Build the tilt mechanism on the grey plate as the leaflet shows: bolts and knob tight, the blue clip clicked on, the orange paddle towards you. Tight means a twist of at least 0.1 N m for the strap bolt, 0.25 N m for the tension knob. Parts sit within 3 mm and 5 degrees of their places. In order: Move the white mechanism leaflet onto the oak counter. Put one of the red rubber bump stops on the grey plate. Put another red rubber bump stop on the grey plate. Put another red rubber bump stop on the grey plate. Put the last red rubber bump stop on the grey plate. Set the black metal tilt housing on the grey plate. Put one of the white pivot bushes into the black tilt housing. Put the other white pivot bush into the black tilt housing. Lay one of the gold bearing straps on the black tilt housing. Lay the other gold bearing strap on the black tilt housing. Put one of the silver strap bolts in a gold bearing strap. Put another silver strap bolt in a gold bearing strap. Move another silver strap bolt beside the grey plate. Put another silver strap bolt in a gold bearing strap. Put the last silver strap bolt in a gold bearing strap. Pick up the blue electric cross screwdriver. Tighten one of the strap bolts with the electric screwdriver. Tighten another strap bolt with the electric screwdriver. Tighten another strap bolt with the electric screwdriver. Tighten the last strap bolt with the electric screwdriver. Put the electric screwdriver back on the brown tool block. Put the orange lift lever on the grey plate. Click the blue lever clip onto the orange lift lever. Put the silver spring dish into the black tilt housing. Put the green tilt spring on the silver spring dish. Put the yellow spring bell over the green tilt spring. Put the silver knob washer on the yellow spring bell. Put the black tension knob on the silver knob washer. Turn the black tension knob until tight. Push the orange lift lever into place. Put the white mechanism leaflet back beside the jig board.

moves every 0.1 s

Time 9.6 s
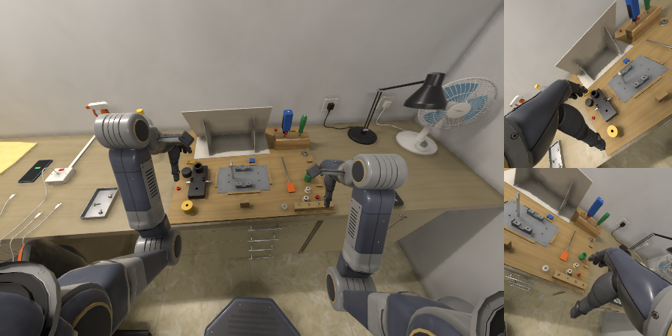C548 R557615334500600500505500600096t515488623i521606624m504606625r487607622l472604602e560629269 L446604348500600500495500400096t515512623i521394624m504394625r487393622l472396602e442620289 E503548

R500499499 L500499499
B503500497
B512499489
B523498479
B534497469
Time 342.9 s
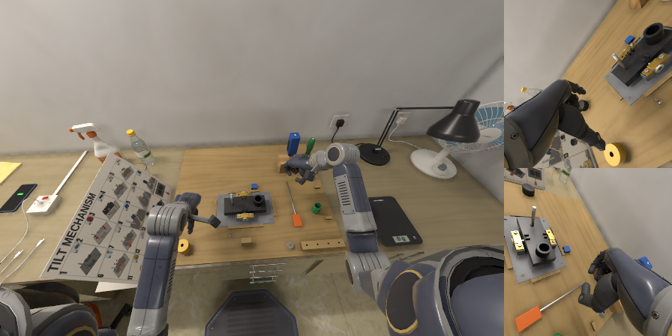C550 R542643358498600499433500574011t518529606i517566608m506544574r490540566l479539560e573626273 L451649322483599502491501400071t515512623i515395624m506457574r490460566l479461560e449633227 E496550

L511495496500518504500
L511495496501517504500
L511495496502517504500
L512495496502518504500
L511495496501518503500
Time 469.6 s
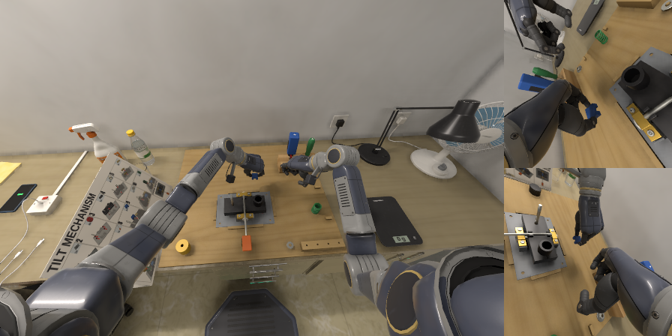C550 R542644357499600502428499570029t516517607i516577608m506544574r490540566l479539560e572627272 L504661375500597526400500500011t515470624i515433625m507455563r490458556l478458551e446608296 E496550

hold
L498498497
L495498490
L492499480500499500500
L487498468500498500500
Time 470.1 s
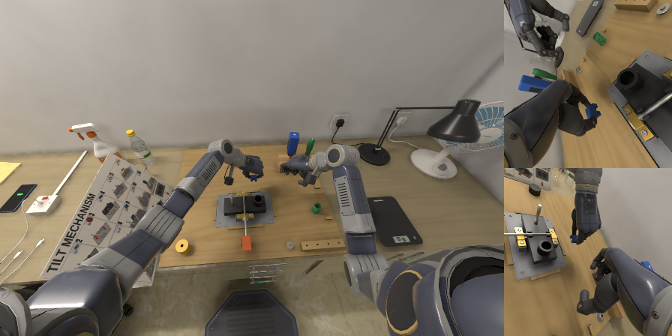C550 R541644357499600502428498569029t516517607i516577608m506544574r490540566l479539560e572627272 L502660371500597526400500499011t515470624i515433625m507455563r490458556l478458551e443612292 E496550

L484498459500497500500
L482498455500497500500
L483501456500497500500
L486509465499497500500
L491517476
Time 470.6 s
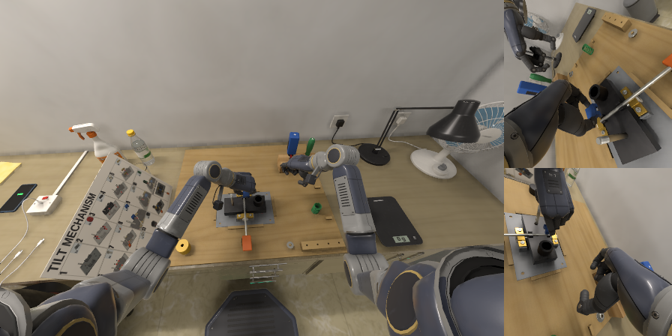C550 R542644357499600502428498569029t516517607i516577608m506544574r490540566l479539560e572627273 L494661350499596526400500493011t515470624i515433625m507455563r490458556l478458551e436626271 E496550

L495519488499499501500
L498515496
L500508498t501481494i504521493r500499500
hold
hold
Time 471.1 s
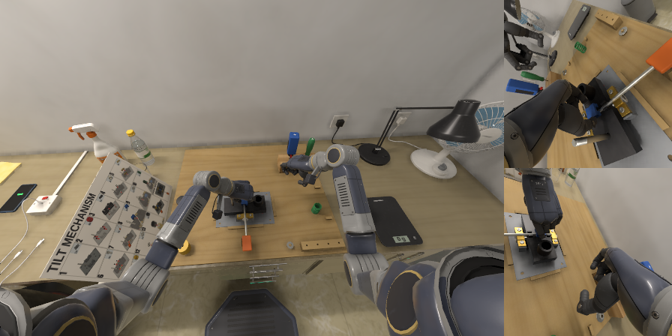C550 R542644357499600502428498569029t516517607i516577608m506544574r490540566l479539560e572627272 L493668347498597525400499493011t515470624i516433625m507455563r490457556l478458551e436628266 E496550

L499499499
L499500500498498499500
L499501501496497499500
L499502501494496499500
L499503501494496499500
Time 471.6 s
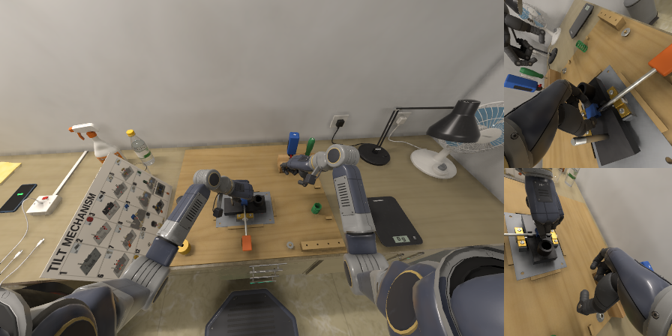C550 R542644357499600502428498569029t516517607i516577608m506544574r490540566l479539560e572627272 L493668347498598520401500489011t514470624i516433625m507455563r490457556l478458551e436627268 E496550

L499506500
L499507499
L499507499500500500500
L499507499
hold
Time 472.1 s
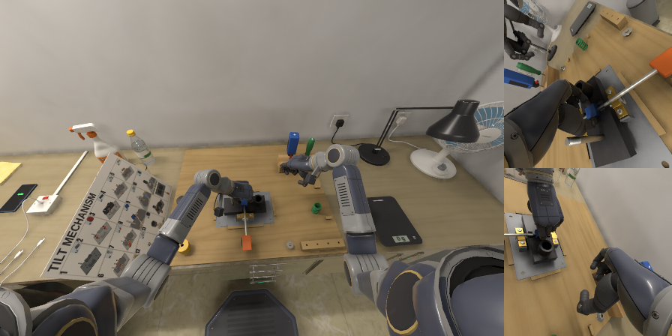C550 R542644357499600502428498569029t516517607i516577608m506544574r490540566l479539560e572627273 L493671348498599517401501487011t514471624i516434625m507455563r490457556l478458551e437627269 E496550

L499506500t503480494i502520494
hold
hold
L500500500500500500500
hold
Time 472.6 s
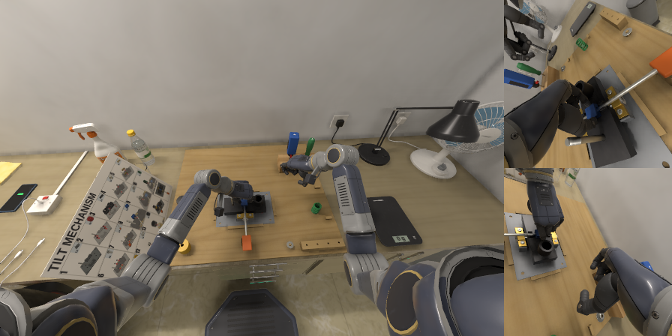C550 R542644358499600502428498569029t516517607i516577608m506544574r490540566l479539560e572627273 L493671348499599517401501487011t515471624i516434625m507455563r490457556l478458551e437627269 E496550

hold
hold
hold
L500499499
hold
hold
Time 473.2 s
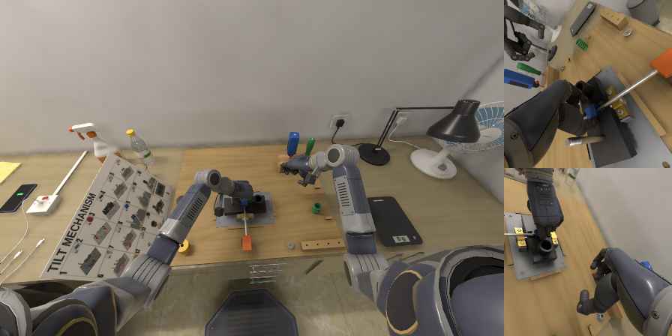C550 R542644357499600502428498569029t516517607i516577608m506544574r490540566l479539560e572627272 L493670347499599517401501487012t515471624i516434625m507455563r490457556l478458551e437627269 E496550

Lt504479493
hold
hold
hold
hold
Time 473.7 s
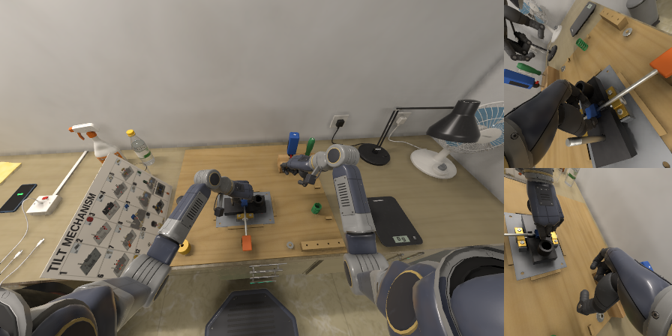C550 R542644357499600502428498569029t516517607i516577608m506544574r490540566l479539560e572627272 L493670347499599517401501487012t515471624i516434625m507455563r490457556l478458551e437627269 E496550

Rt500502499i500497500 Lt503482495i502516495
Rt501506499i501495500 Lt501492498i500507498
Ri501495500 Lt500501500i500499500
Ri501495500 Lt500502500i500498500
Ri500497500 Lt500503500i500497500
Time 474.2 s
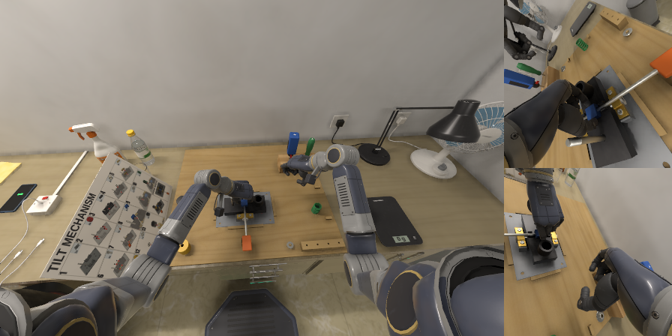C550 R542644357499600502428498569020t517522606i517571608m506544574r490540566l479539560e572627272 L493670347498599517401501487015t515474624i516432625m507455563r490457556l478458551e437627269 E496550

Rt500501500 Lt500503500i500497500
Rt500497500 Li500497500
Rt500501500i501496499m500500499r500500499l500500499
R500499499500501500500t501500500i500499500m501500500r499500500l501500500 Li500497500
R502501501500503500500t500504499i500497499m500500499r500500499l500500499 L499502499
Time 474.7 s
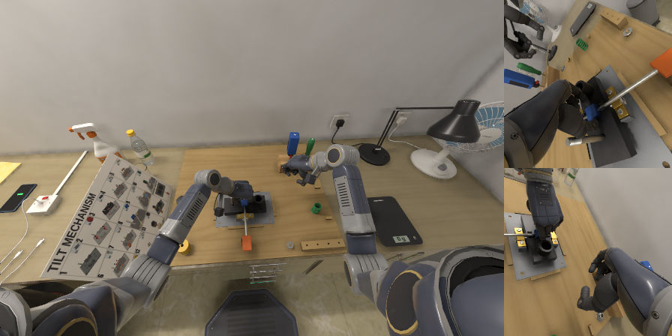C550 R542644357500600502429499570018t517523606i517568607m507544574r490540566l479539559e572627272 L493671347498599517401501487018t515476624i516431625m507455563r490457556l478458551e437627269 E496550

R505504503499506501500t500501500i499502500m500500501r500500501l500500501 L499505499t500501500i500496501
R509508506498510502500 L499501499500500501500
R512510510498514503500 L499493500i500497500
R514512512498517503500 L500480500t500502500
R515512511498518503500 L499467500
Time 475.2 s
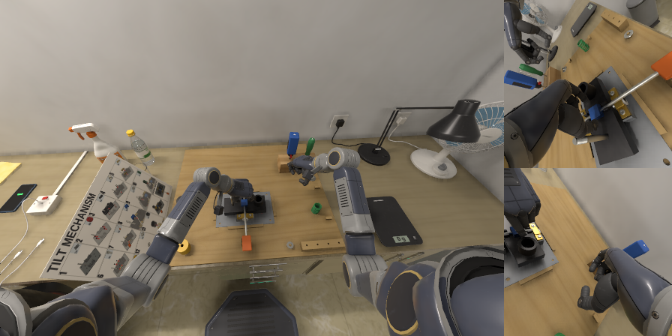C550 R548649362495600498448499585018t517524606i517570607m506544575r490540567l478539560e571628271 L493666347498598517401500487021t515477624i516427625m507455563r490457556l478458551e436627269 E496550

R515512511497518503500 L499458499
R514512511497517503500 L500455499i500502500m500501504r500502503l501502503
R514512511498517503500 L500461499i499502500m500501506r500501503l500501503
R515512511499518503500 L500473499499500500500m499500506r500502506l501502505
R515513511499518503500 L500485499m499500506l500501503
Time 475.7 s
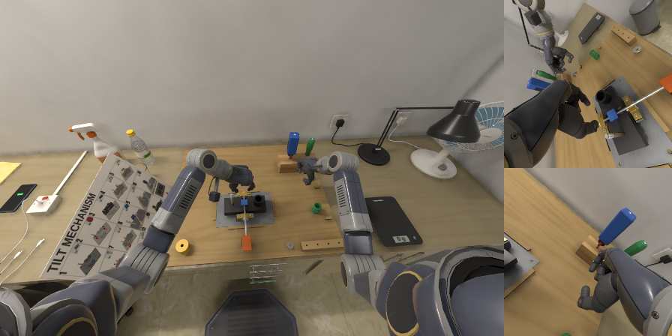C550 R556657369487599496479501598018t517524606i517570607m506544575r490540567l478539560e570628271 L492647347498599517401500487020t515478624i515429625m506456569r490459561l478460555e435624275 E496550

R514512511500517504500 Lm500500505
R514512511500517504500 Lm500500502r500500502l501501503
R514513511500518504500 Lm500500502r500500502
R515512511500518504500 Lr500500502
R515512510500517504500 Lr500500502l500500502
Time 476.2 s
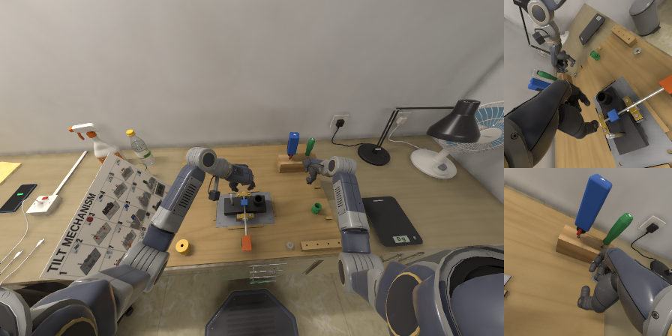C550 R563664376479598501512502599018t517524606i517570607m506544575r490540567l478539560e569628272 L492646347498599517401500487020t515478624i515429625m506456573r490459564l479461558e435623275 E496550

R515512511500517503500 Lm500500501
R514512511501518503500
R514511510501518504500 Lr500501501
R514512510501517504500
R514512510502517503500
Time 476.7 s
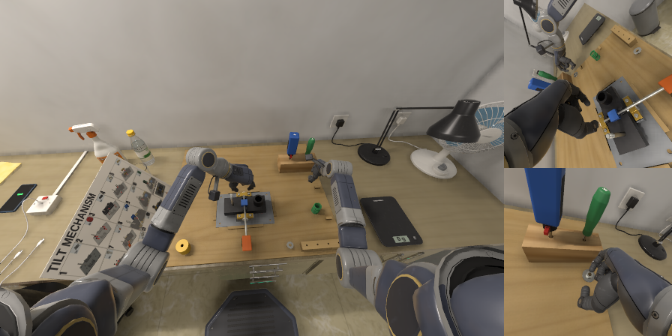C550 R571671382473596510543503590018t517524606i517570607m506544575r490540567l478539560e568627275 L492646347498599517401500487020t515478624i515429625m506457574r490460566l478461560e435623275 E496550

R514512510502518503500
R513513509502517504500
R511514509501515503500
R507512507501510502500
R503510503501505501500
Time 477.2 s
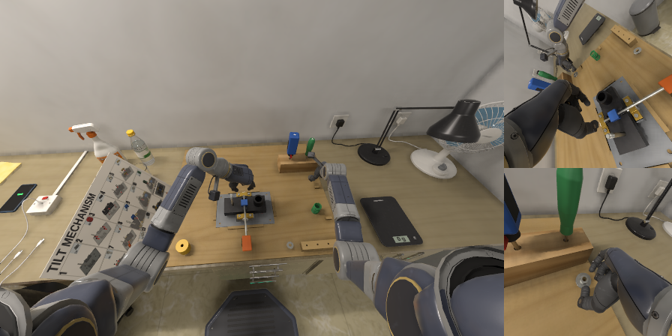C550 R577678388471594519564504576018t517524606i517570607m506544575r490540567l478539560e566626279 L492646347498599516401500487020t515478624i515429625m506457574r490460566l478461560e435623275 E496550

R500506500
R499501499500501499500
hold
R500499499
hold
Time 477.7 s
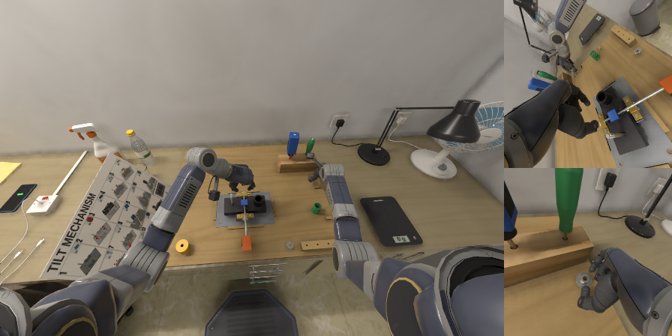C550 R577679388472594519565504576018t517524606i517570607m506544575r490540567l478539560e566626279 L492646347498599517401500487020t515478624i515429625m506457574r490460566l478461560e435623275 E496550

R501503501
R503508504501500500500
R502511504
R501511503
R499510502
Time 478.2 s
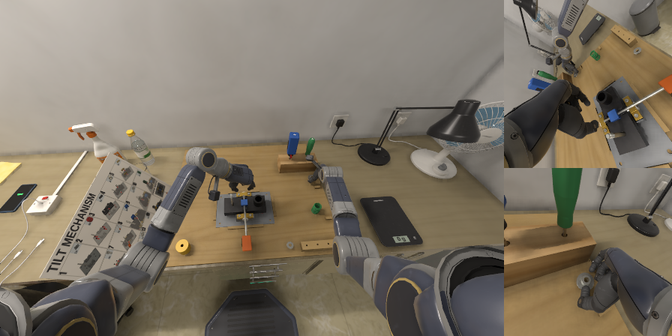C550 R578685390472594520565504576018t517524606i517570607m506544575r490540567l478539560e566624281 L492646347498599516401500487020t515478624i515429625m506457574r490460566l478461560e435623275 E496550

R498508501
R499505499
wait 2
R499499499
Rt500502500i500498500
Rt501505500i501496500
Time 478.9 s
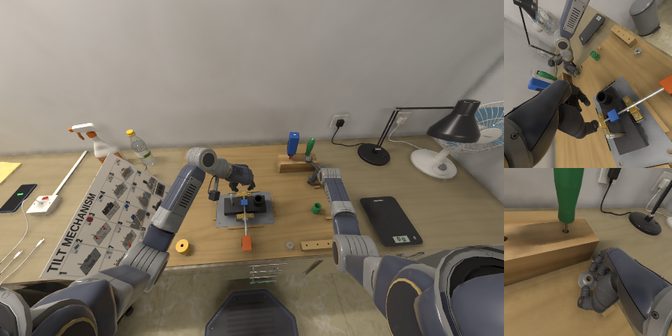C550 R578687390472594520565503576018t517524606i517570607m506544575r490540567l478539560e566624282 L492646347498599517401500487020t515478624i515429625m506457574r490460566l478461560e435624275 E496550

Ri501496500
Ri500495500
Rt500498500i500499500r500500499
Rt499501499i500497499m500500498r500500498l501500498
Rt500504498i501495497m500500497r500500497l501500497
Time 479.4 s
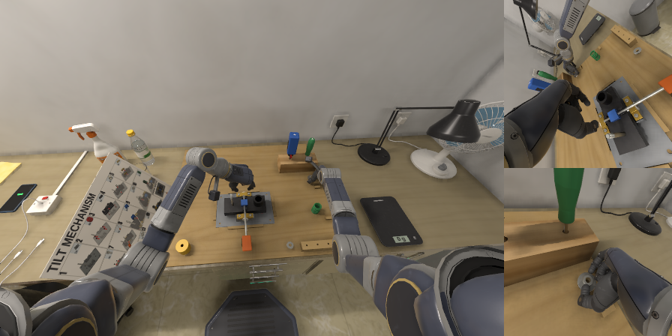C550 R578687390472594520565503576014t517526606i517566608m506544574r490540566l479539560e566624282 L492646347498599516401500487020t515478624i515429625m506457574r490460566l478461560e435623275 E496550

Rt500505498m500500497r500500497
Rt501506498i501493497m500500497r500500497l501500497 L499499499
R500498499i501493498m500500497r500500497 L494499499500498500500
R499497499m500500497r500500497l500500498 L488498499500495499500
R497495497500499500500m500500497r500500497l500500498 L479498500499490499500
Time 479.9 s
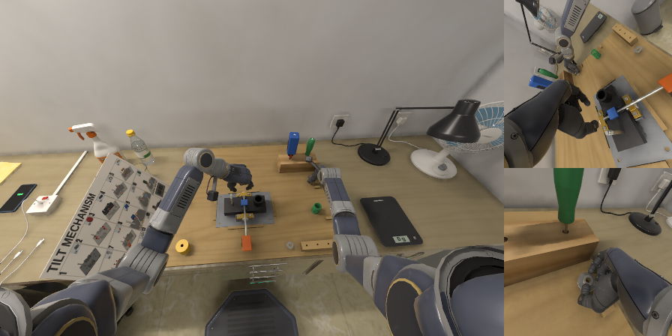C550 R578686390472594520565503576013t518527606i517566608m506544569r490540561l479539555e566624282 L490646347498599516401500483020t515478624i515429625m506457574r490460566l478461560e434624274 E496550

R494491495500498500500 L471498501498486499500
R485486488500494500500m500500497r500501497l500501498e502506487 L467498501498484499500
R474483480500489500500 L466497501498484500500
R465483473500485500500i501493496m500500497l500501498 L466497500498484500500
R460482470500483500500 L466497501498483499500
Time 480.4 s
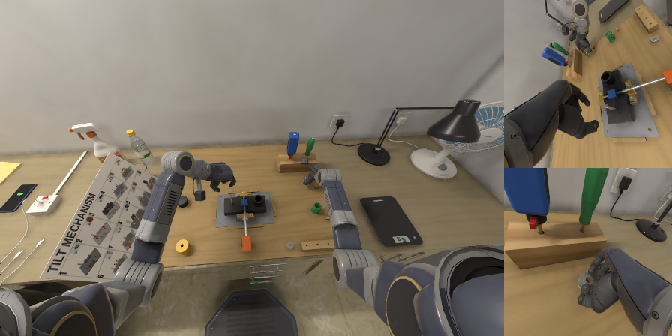C550 R567680382470594516553503585013t518527606i517566608m506544565r490541558l479540552e565628273 L473645348495599512410501456020t515478624i515429625m506457574r490460566l478461560e433627267 E496550

R458483469500483501500t499505498m500501498r499501499l500501499 L466498501498483499500
R458484469500483501500 L466498501498484499500
R458484468500482500500 L466498501498484499500
R458483468500482500500r500501499l500501499 L466497502498484499500
R457483469500482501500 L467497502499484499500
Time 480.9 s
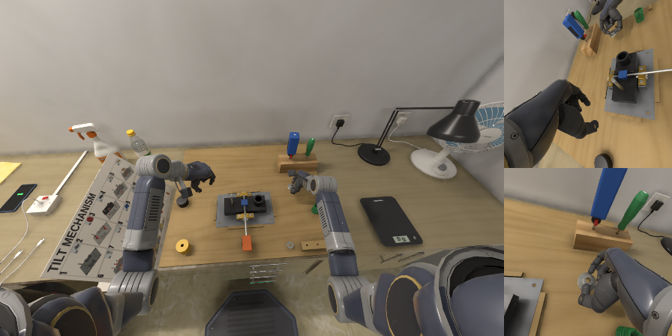C550 R544671365466594506524503597013t517528606i517566608m506545563r490542557l478541551e560633259 L454644349495600506428501430020t515478624i515429625m506457574r490460566l478461560e432628263 E496550

R457483469499482500500 L468497501499484499500
R456483474499482500500 L474498500499487499500
R455482481500482501500t501504499i500497500r500501500 L481498500499491499500
R453480490500483501500t500498502i499502503m500499505r500499505l501498504 L490499500499495500500
R518506506500507500500t501501502i500499503m500499511r500498510l501497509 L507500499500503501500
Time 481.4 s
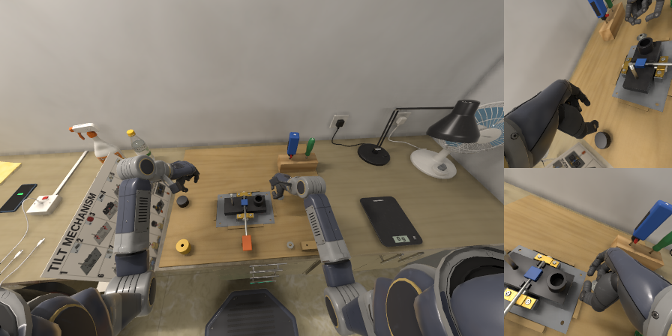C550 R520661353466594494491503600004t517533605i518559606m506544564r490542557l478541551e559633257 L442643350496600503444500417020t515478624i515429625m506457574r490460566l478461560e431629261 E496550

Rt500502502i500497502
R520508501 L506499498501502500500
Rt500504500i501495500
Rt500504500i501495500
Ri501495500
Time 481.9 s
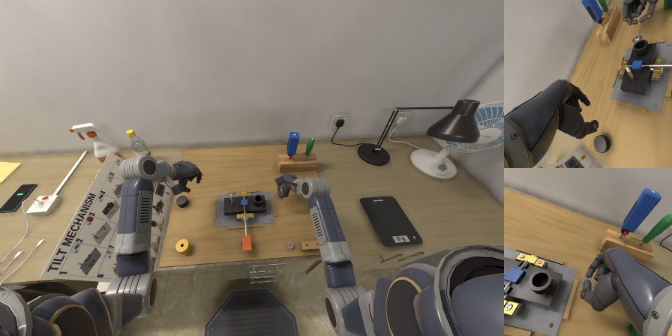C550 R530665356466594498503503600000t518537607i519554608m506544574r490540566l479539560e558634255 L445643350496600504441501419020t515478624i515429625m506457574r490460566l478461560e431629261 E496550

Rt500502500
R503504501500499500500t500491500i498512500
R507511504500497500500t499486501i498518500
R511520508500495500500t499488500
R513530512500494500500t500493500i499508500
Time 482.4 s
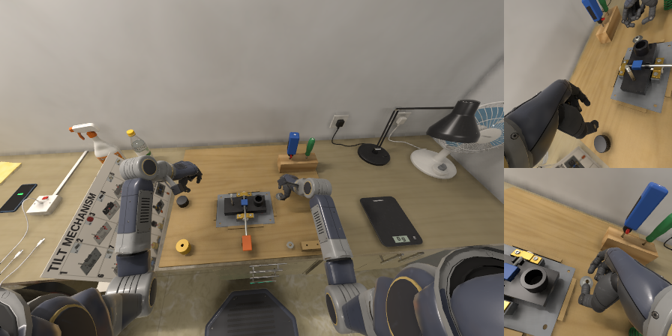C550 R532670358466594497499503600015t517526607i518568608m506544574r490540566l479539560e559633257 L445643350496600504441501419020t515478624i515429625m506457574r490460566l478461560e432629261 E496550

R512530511500494500500t500497499
R507522506500496500500
R503512502
hold
hold
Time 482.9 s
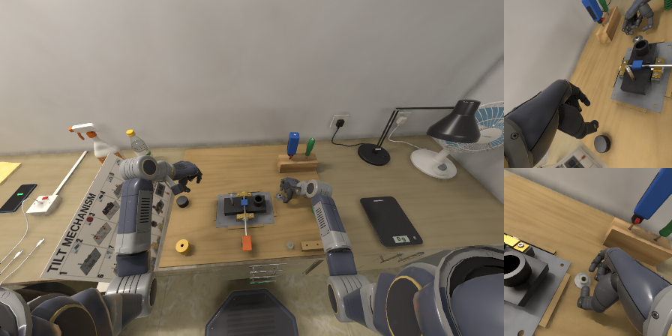C550 R536680361466594494493504600019t517524606i517570608m506544574r490540566l479539560e561633260 L445643349496600504441501419020t515478624i515429625m506457574r490460566l478461560e431629261 E496550

hold
L500500500
R499503501
R496510503
R495514504500499500500
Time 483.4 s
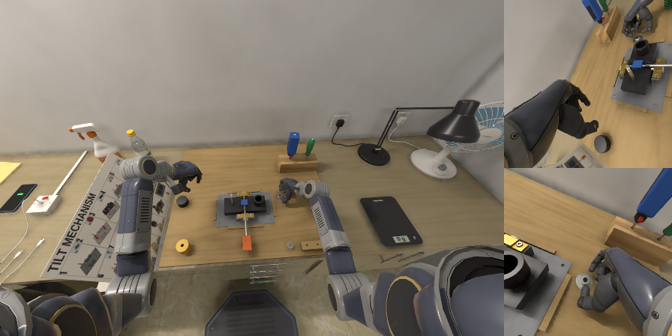C550 R534683362466594494493504600019t517524606i517570608m506544574r490540566l479539560e561632261 L445643350496600504441501419020t515478624i515429625m506457574r490460566l478461560e431629261 E496550

R496515501
R498511499
hold
hold
hold
hold
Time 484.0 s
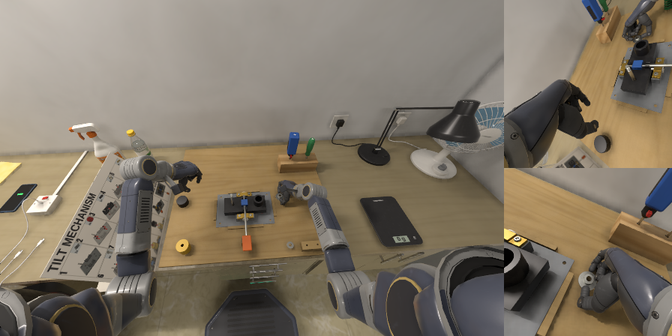C550 R534687363466594494492504600019t517524606i517570608m506544574r490540566l479539560e561632262 L445643350496600504441501419020t515478624i515429625m506457574r490460566l478461560e431629261 E496550

Rt500505500i500494499
hold
Ri500499499
Rt500499500i500499499
Rt500501499i501496498m500500499r500500499l500500499
Rt500503499i501493498m500500497r500500497l501500497
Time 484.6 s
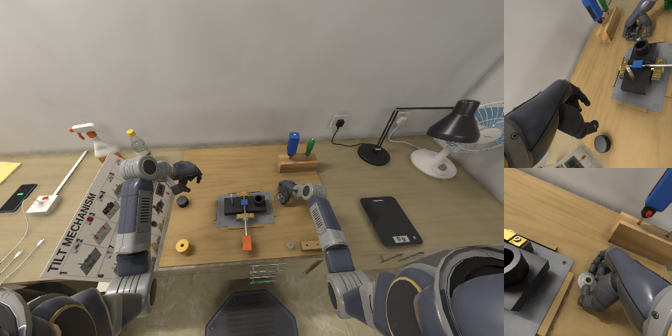C550 R534687363466594494492504600015t517526606i517568607m506544574r490540566l479539559e561632262 L445643350496600504441501419020t515478624i515429625m506457574r490460566l478461560e431629261 E496550

Rt500505498
Rt501506498i501493498m500500497r500500497l501501497
Rm500500497r500500497l501500497
Rm500500497l500500498
Rm500500497r500500497l500500498
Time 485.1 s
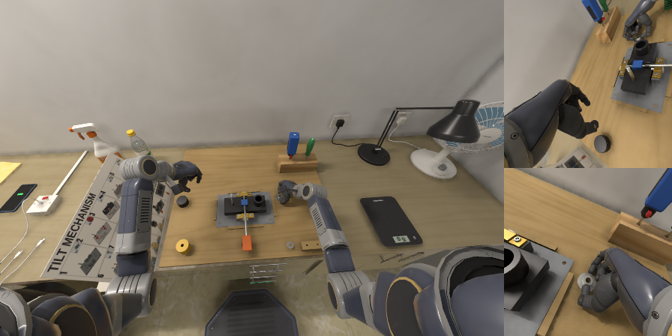C550 R534687363466594494492504600014t518526606i517567608m506544569r490540561l479539555e561632262 L445643350496600504441501419020t515478624i515429625m506457574r490460566l478461560e431629261 E496550

hold
Rt500506498m500500497r500501497l500501498
Rt500503499i501496499m500500499r500500499l500500499
Rt500499500i500499500m500500501r500500501l500500501
Rt500498500i500502500m500500502
Rt500497501i500503500
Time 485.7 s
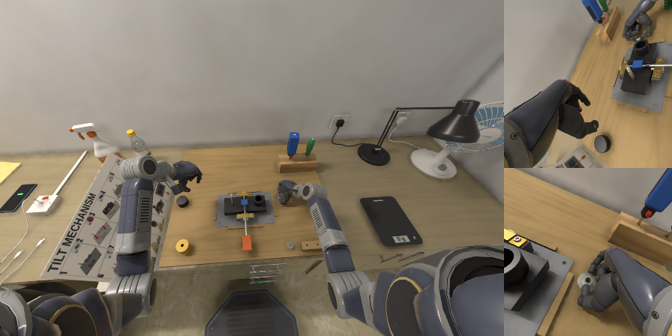C550 R534687363466594494492504600016t518525606i517567608m506544567r490540559l479540554e561632262 L445643350496600504441501419020t515478624i515429625m506457574r490460566l478461560e431629261 E496550

Rt500498500i500503500
hold
R500499499501500500500t500499500
R500499498503500500500m500500501r500500501
R500498497504500500500m500500502r500500502l500500501
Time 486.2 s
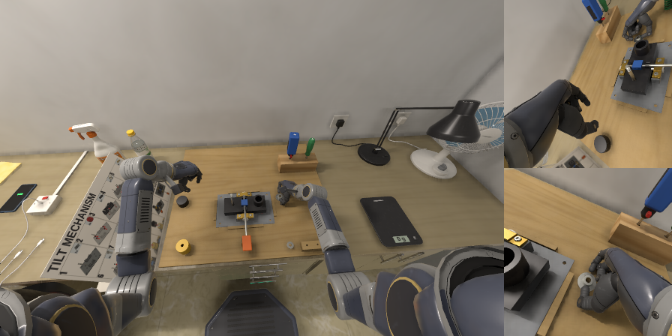C550 R534687362466594496492502600019t518523606i517570608m506544568r490540560l478540554e561632261 L445643350496600504441501419020t515478624i515429625m506457574r490460566l478461560e431629261 E496550

R500498497505500500500
R500499498505500500500t499500500m500500502r500500502l500500502
R500500498m500500503r500500502
Rm500500503r500500502l500500502
Rr500500502
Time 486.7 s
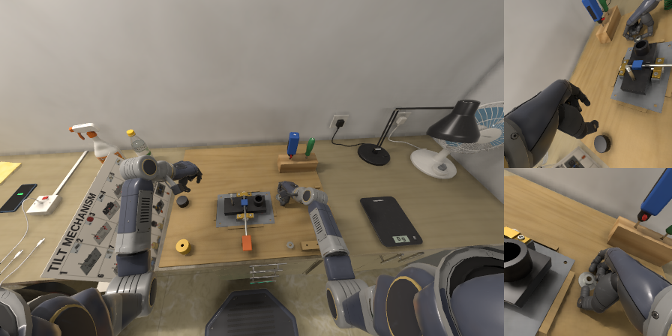C550 R534687362466594501492496600019t517523606i517570608m506544572r490540563l478540557e560633258 L445643350496600504441501419020t515478624i515429625m506457574r490460566l478461560e431629261 E496550

Rm500500501r500500502l500500501
Rl501500501
hold
Rt500505500i500494499m500500502r500500501l501499502
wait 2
Ri500495500
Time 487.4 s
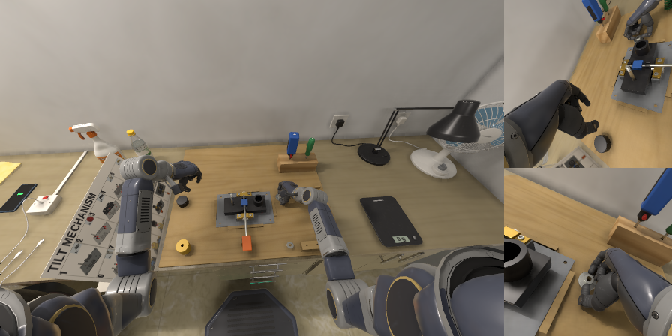C550 R534687362466594501492496600012t517528606i518565607m506544574r490540566l479539559e560633258 L445643350496600504441501419020t515478624i515429625m506457574r490460566l478461560e431629261 E496550

hold
Rt500502500i500495500
Rt500503500i500501500
Rt500499500i500499499
Rt500501499i501497498m500500499r500500499l500500499
Rt500503498i501494497m500500497r500500497l500500498
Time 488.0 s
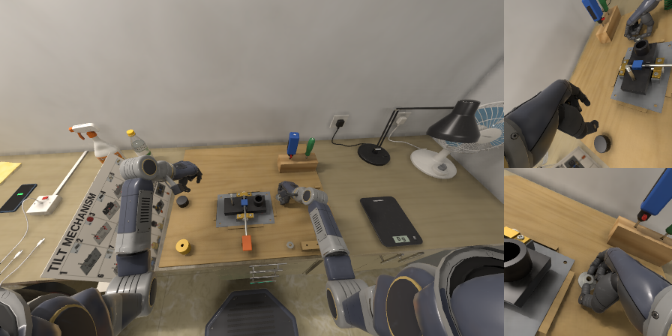C550 R534687362466594501492496600009t517529606i518562607m506544574r490540565l479539559e560633258 L445643350496600504441501419020t515478624i515429625m506457574r490460566l478461560e431629261 E496550

Rt500506498i501494497l501500497
Ri501494498m500500497r500500497
Rt500504499m500500497r500500497l501501497
Rt500501499i500496499m500500497r500500497
Rm500500497r500500497l500500498
R500501500m500500497r499501498l500501499
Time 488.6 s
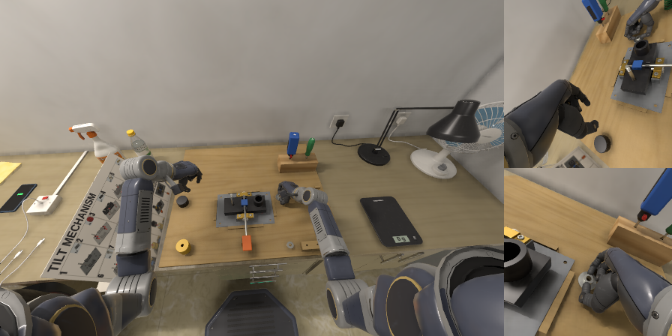C550 R534687362466594501492496600008t518530606i518562608m507544568r491540560l479539554e560633258 L445643350496600504441501419020t515478624i515429625m506457574r490460566l478461560e431629261 E496550

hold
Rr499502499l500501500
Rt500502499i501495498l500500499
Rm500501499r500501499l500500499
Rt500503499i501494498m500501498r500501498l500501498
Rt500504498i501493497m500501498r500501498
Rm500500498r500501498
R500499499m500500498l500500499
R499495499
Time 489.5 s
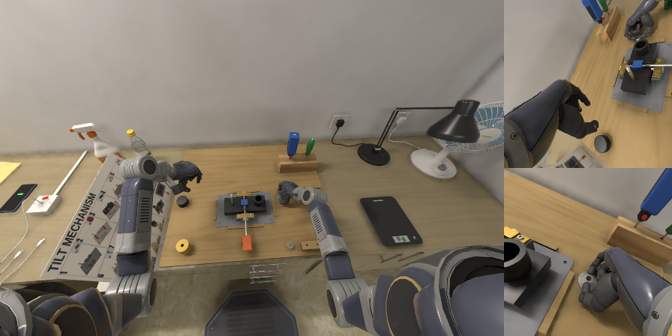C550 R534687362466594501492496600008t518531606i518562608m507545564r490543556l478542551e560633259 L445643350496600504441501419020t515478624i515429625m506457574r490460566l478461560e431629261 E496550

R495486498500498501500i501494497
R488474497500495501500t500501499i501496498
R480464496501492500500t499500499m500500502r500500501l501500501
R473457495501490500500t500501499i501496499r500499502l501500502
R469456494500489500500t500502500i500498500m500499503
